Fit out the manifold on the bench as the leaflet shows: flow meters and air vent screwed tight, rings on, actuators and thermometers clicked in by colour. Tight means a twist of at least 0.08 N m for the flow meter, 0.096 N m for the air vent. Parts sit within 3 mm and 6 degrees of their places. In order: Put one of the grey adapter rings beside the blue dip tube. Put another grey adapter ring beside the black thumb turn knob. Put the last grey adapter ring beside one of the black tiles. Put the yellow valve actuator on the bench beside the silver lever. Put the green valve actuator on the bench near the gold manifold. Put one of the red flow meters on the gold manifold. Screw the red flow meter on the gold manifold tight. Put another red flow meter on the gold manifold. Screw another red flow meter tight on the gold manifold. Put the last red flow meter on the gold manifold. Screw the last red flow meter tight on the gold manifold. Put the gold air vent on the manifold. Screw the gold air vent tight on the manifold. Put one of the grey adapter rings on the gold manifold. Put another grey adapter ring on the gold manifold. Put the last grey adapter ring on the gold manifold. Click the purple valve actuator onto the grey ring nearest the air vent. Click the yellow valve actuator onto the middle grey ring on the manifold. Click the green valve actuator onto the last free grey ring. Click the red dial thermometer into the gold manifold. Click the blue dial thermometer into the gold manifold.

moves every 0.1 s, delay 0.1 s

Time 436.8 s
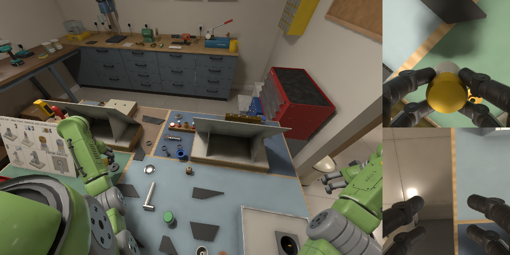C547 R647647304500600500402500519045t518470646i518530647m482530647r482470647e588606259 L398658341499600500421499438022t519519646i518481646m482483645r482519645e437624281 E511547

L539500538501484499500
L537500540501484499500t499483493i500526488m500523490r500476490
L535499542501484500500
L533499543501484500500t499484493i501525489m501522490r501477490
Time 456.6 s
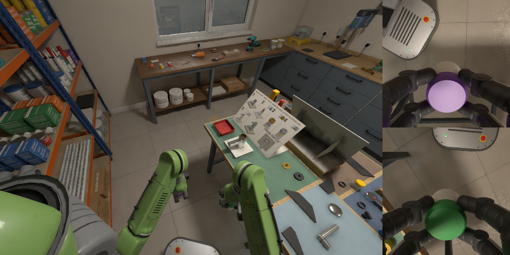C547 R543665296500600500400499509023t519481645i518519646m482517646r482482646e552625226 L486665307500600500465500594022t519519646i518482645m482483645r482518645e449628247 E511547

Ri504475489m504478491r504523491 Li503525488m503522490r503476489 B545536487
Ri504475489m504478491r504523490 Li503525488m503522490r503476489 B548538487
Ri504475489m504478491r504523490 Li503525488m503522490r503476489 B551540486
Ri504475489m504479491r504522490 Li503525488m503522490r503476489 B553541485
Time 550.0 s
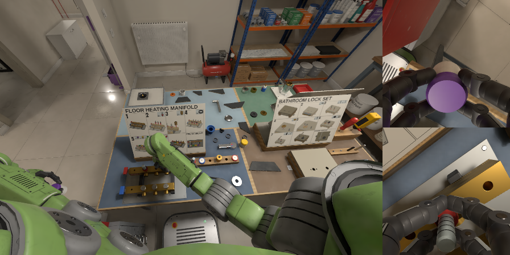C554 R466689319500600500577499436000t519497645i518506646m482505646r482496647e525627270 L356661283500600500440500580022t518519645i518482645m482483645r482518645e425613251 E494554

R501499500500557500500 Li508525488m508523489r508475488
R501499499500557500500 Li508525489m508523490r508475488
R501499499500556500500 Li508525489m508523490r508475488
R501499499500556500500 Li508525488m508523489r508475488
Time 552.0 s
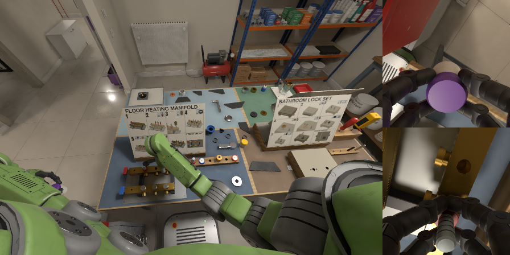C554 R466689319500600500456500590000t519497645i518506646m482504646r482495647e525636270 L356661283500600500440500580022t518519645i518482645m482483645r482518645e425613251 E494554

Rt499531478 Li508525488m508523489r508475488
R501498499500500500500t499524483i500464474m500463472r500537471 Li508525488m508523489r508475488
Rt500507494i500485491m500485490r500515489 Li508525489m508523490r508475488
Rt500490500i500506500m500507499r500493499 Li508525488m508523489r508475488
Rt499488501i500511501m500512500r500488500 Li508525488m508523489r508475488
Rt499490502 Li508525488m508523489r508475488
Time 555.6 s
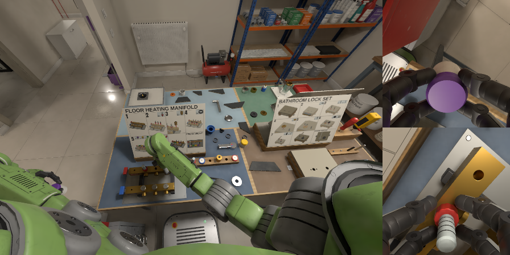C554 R466689319500600500570500428018t518483647i518517647m482517647r482483646e526627269 L356661283500600500440500580022t518519645i518482645m482483645r482518645e425613251 E494554

Li508525488m508523489r508475488
Li508525488m508523489r508475488
Rt500505500i500495500m500495500r500504500 Li508525489m508523490r508475488
Ri500494500r500505500 Li508525488m508523489r508475488
Rt500505500m500495500 Li508525488m508523489r508475488
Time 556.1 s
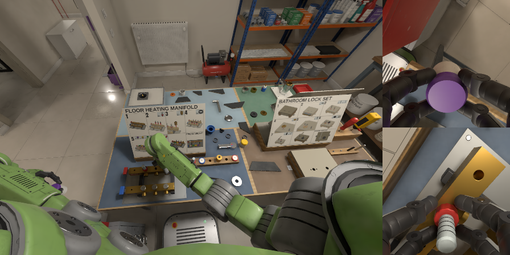C554 R466689319500600500569500428012t518487647i518514647m482514647r482486647e525627269 L356661283500600500440500580022t518519645i518482645m482483645r482518645e425613251 E494554

Rt500505500i500494500m500495500r500505500 Li508525488m508523489r508475488
Rt500505500i500494500m500495500r500505500 Li508525489m508523490r508475488
Rt500505500i500494500m500495500r500505500 Li508525488m508523489r508475488
Rt500505500i500494499m500494500r500505500 Li508525488m508523489r508475488
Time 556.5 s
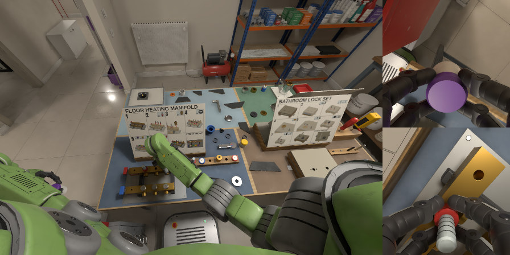C554 R466689319500600500569500428001t518492647i518509647m482510647r482490647e525627269 L356661283500600500440500580022t518519645i518482645m482483645r482518645e425613251 E494554

Rt500504498i500493497m500494497r500506497 Li508525488m508523489r508475488
Rt500517490i500475485m500475485r500524486 Li508525489m508523490r508475488
Rt500528481i500461470m500461471r500538472 Li508525488m508523489r508475488
R501499500500507500500t500528482i500462472r500537474 Li508525488m508523489r508475488
R501498500500526500500t500523486i500467478m500468479r500531480 Li508525488m508523489r508475488
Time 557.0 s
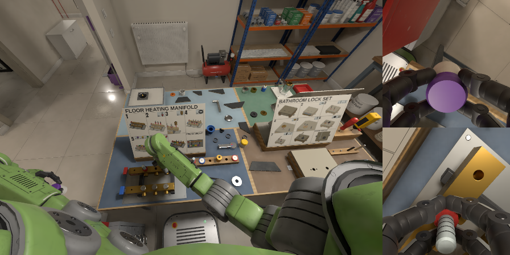C554 R466690319500600500569500428000t519495645i518505646m482505645r482495644e525627269 L356661283500600500440500580022t518519645i518482645m482483645r482518645e425613251 E494554

R501498500500543500500 Li508525489m508523490r508475488
R501498500500551501500t500525484i500463473m500465475r500534476 Li508525488m508523489r508475488
R502498500500552501500t499528481i500460469m500461471r500537472 Li508525488m508523489r508475488
R502498500500552500500t499531478i500457464m500458466r500540467 Li508525488m508523489r508475488
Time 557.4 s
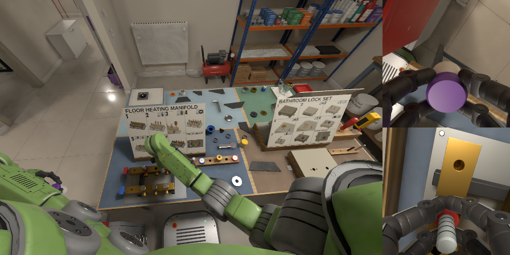C554 R466690319500600500517500401000t519495645i518505646m482505645r482496644e526629269 L356661283500600500440500580022t518519645i518482645m482483645r482518645e425613251 E494554

R501498500500552500500 Li508525489m508523490r508475488
R501498499500552500500 Li508525488m508523489r508475488
R501498499500552500500 Li508525488m508523489r508475488
R501498499500552500500 Li508525488m508523489r508475488
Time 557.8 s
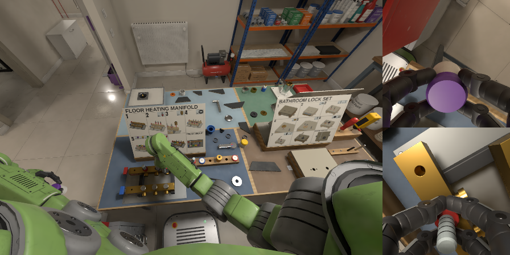C554 R466690319500600500446500416000t519496645i518505645m482505645r482496644e525631270 L356661283500600500440500580022t518519645i518482645m482483645r482518645e425613251 E494554

R501498499500552500500 Li508525489m508523490r508475488
R501498499500552500500 Li508525488m508523489r508475488
R501498500500552500500 Li508525488m508523489r508475488
R501498500500551500500 Li508525488m508523489r508475488
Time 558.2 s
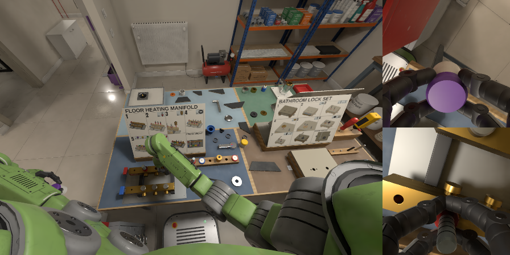C554 R466690319500600500403500474000t519495645i518504645m482506645r482497644e525633270 L356661283500600500440500580022t518519645i518482645m482483645r482518645e425613251 E494554

R501498500500552500500 Li508525489m508523490r508475488
R501499500500553500500 Li508525488m508523489r508475488
R501499500501553500500i500458465m500457465r500538468 Li508525488m508523489r508475488
R502499499500552500500 Li508525488m508523489r508475488
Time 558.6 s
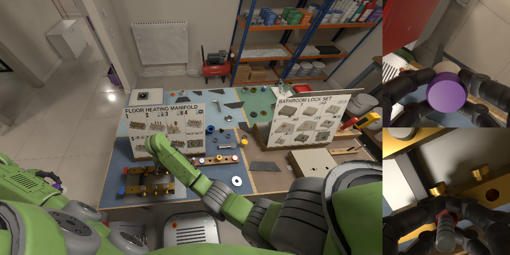C554 R466689319500600499411500546000t519495646i518504645m482506646r482498644e525635270 L356661283500600500440500580022t518519645i518482645m482483645r482518645e425613251 E494554

R502499499500544500500 Li508525489m508523490r508475488
R502500499500526500500 Li508525488m508523489r508475488
Li508525488m508523489r508475488
Li508525488m508523489r508475488
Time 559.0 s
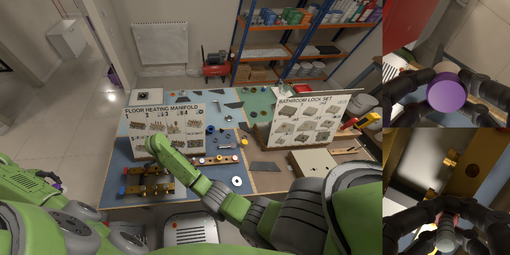C554 R466689319500600500444500583000t519494646i518503645m482507646r482498644e525636270 L356661283500600500440500580022t518519645i518482645m482483645r482518645e425613251 E494554

R502500499500501500500 Li508525489m508523490r508475488
Li508525488m508523489r508475488
Li508525488m508523489r508475488
Rt500530479i500461468m500459467r500536471 Li508525488m508523489r508475488
Rt500518489i500475483m500473482r500522485 Li508525489m508523490r508475488
Rt500499498i500500497m500496497r500499499 Li508525488m508523489r508475488
Rt500490501i500513502m500509501r500486503 Li508525488m508523489r508475488
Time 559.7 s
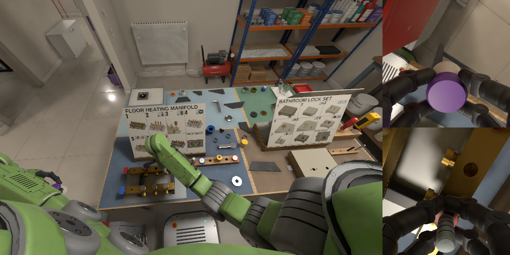C554 R466689319500600500444500583000t519493646i518503645m482508646r482498644e525636270 L356661283500600500440500580022t518519645i518482645m482483645r482518645e425613251 E494554

Rt500490501m500509501 Li508525488m508523489r508475488
Ri500515503r500485504 Li508525489m508523490r508475488
Ri500511502r500488503 Li508525488m508523489r508475488
Ri500504500r500496501 Li508525488m508523489r508475488
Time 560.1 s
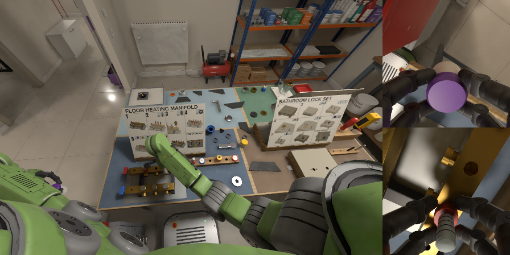C554 R466690319500600500444500583018t519483647i518517647m482516647r482484647e525636270 L356661283500600500440500580022t518519645i518482645m482483645r482518645e425613251 E494554

R500494499i500499500r500499500e499495500 Li508525488m508523489r508475488
R500481499 Li508525489m508523490r508475488
R503468500500498500500 Li508525488m508523489r508475488
R507459501500494500500 Li508525488m508523489r508475488
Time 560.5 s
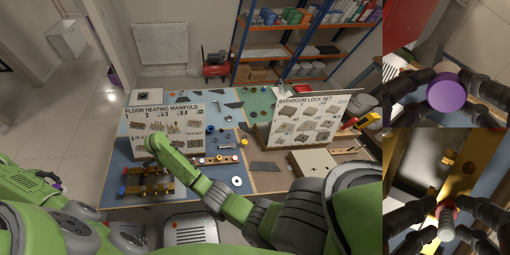C554 R467683319500600500444500583018t519483647i518517647m482517647r482483647e525633270 L356661283500600500440500580022t518519645i518482645m482483645r482518645e425613251 E494554

R511461503500487500500 Li508525488m508523489r508475488
R514475504500474500500 Li508525489m508523490r508475488
R517490504500463500500 Li508525488m508523489r508475488
R519498504500458499500 Li508525488m508523489r508475488
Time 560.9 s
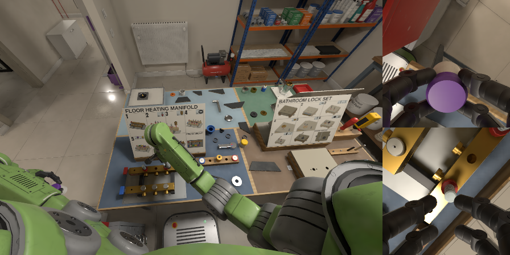C554 R471672321499600500420499560017t519483647i518516647m482517647r482483647e527629270 L356661283500600500440500580022t518519645i518482645m482483645r482518645e425613251 E494554

R520501505500458499500 Li508525488m508523489r508475488
R521503506500458499500 Li508525488m508523489r508475488
R522504506500458500500e511493496 Li508525488m508523489r508475488
R522505506500458500500 Li508525488m508523489r508475488
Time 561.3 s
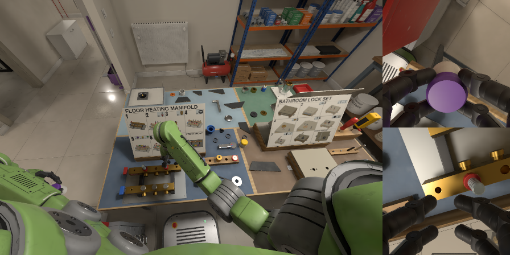C554 R480673324500600500400500504017t519483647i518516647m482517647r482483647e531627269 L356661283500600500440500580022t518519645i518482645m482483645r482518645e425613251 E494554

R522506505500459500500 Li508525488m508523489r508475488
R522507505500459499500 Li508525488m508523489r508475488
R522508505500458499500 Li508525488m508523489r508475488
R522509506501458500500 Li508525488m508523489r508475488
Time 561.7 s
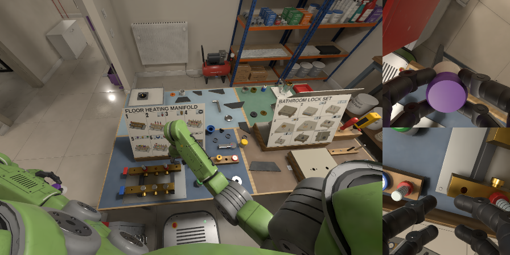C554 R488676326500600499415500447017t519483647i518516647m482517647r482483647e535626267 L356661283500600500440500580022t518519645i518482645m482483645r482518645e424613251 E494554

R521509506501458500500 Li508525488m508523489r508475488
R521508506500459500500 Li508525488m508523489r508475488
R522508505500459500500 Li508525488m508523489r508475488
R522509505500458500500 Li508525488m508523489r508475488
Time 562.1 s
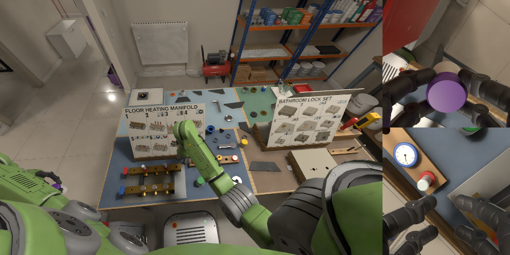C554 R497680329500600499459499409017t519483647i518516647m482517647r482483647e539625265 L356661283500600500440500580022t518519645i518482645m482483645r482518645e424613251 E494554

R521508505501460500500 Li508525488m508523489r508475488
R518507505501467500500 Li508525488m508523489r508475488
R513505503501476500500 Li508525488m508523489r508475488
R507502501500487499500 Li508525488m508523489r508475488
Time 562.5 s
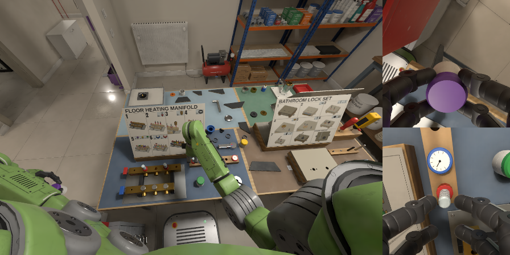C554 R503683331500600500506500400017t519483647i518516647m482517647r482483647e541625264 L356661283500600500440500580022t518519645i518482645m482483645r482518645e424613251 E494554

Li508525488m508523489r508475488
Li508525489m508523490r508475488
Li508525489m508523490r508475488
R501504499t500499500i500502500m500501500r500499500 Li508525488m508523489r508475488
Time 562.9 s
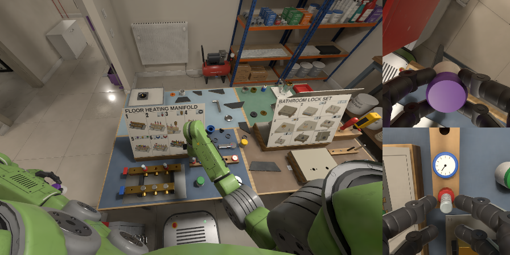C554 R504683331501600499510499400017t519483647i518516647m482517647r482483647e541625264 L356661283500600500440500580022t518519645i518482645m482483645r482518645e424613251 E494554

R501515499501500501500 Li508525488m508523489r508475488
R501525499 Li508525488m508523489r508475488
R501531499 Li508525489m508523490r508475488
R501529499 Li508525489m508523490r508475488
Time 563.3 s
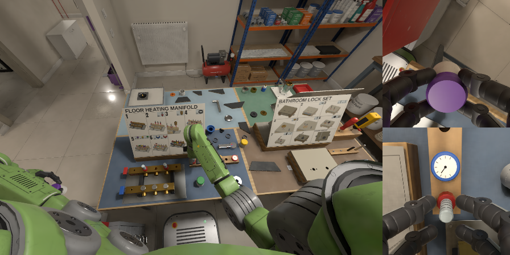C554 R504692332500600500510500400020t519482647i518518647m482518647r482482647e541628264 L356661283500600500440500580022t518519645i518482645m482483645r482518645e424613251 E494554

R501523499 Li508525488m508523489r508475488
R501514499 Li508525488m508523489r508475488
R501506499 Li508525488m508523489r508475488
Li508525488m508523489r508475488
